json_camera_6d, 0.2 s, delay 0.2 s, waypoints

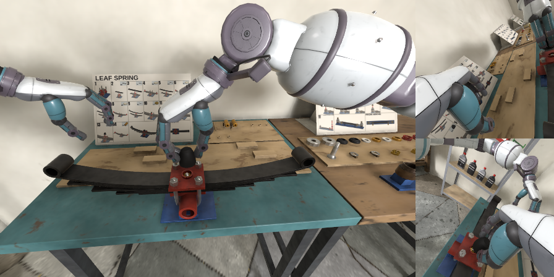R -49 30 371, 0 86 52, -100 5 -7, 28, tips 22 32 153, 34 82 155, 9 79 154. L -335 -35 473, 19 73 65, -69 57 -45, 57, tips 21 -19 153, 30 -97 155, 6 -96 155. Base. Head -4 31. Camera 384, 0 -86 -52
{"right": {"position": [-0.049, 0.030, 0.371], "rotation": [0.083, 0.516, -0.853, -0.997, 0.046, -0.069], "gripper": 0.028, "thumb": [0.022, 0.032, 0.153], "index": [0.034, 0.082, 0.155], "middle": [0.009, 0.079, 0.154]}, "left": {"position": [-0.335, -0.035, 0.473], "rotation": [0.703, 0.367, -0.609, -0.687, 0.574, -0.447], "gripper": 0.057, "thumb": [0.021, -0.019, 0.153], "index": [0.030, -0.097, 0.155], "middle": [0.006, -0.096, 0.155]}, "base": [0.000, 0.000, 0.000], "head": [-0.070, 0.542]}

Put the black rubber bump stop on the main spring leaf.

{"right": {"position": [-0.052, 0.051, 0.380], "rotation": [0.084, 0.514, -0.854, -0.996, 0.043, -0.073], "gripper": 0.014, "thumb": [0.022, 0.043, 0.151], "index": [0.033, 0.076, 0.154], "middle": [0.009, 0.074, 0.153]}, "left": {"position": [-0.334, -0.035, 0.474], "rotation": [0.703, 0.367, -0.609, -0.687, 0.574, -0.447], "gripper": 0.057, "thumb": [0.021, -0.019, 0.153], "index": [0.030, -0.098, 0.154], "middle": [0.006, -0.096, 0.155]}, "base": [0.000, 0.000, 0.000], "head": [-0.069, 0.542]}
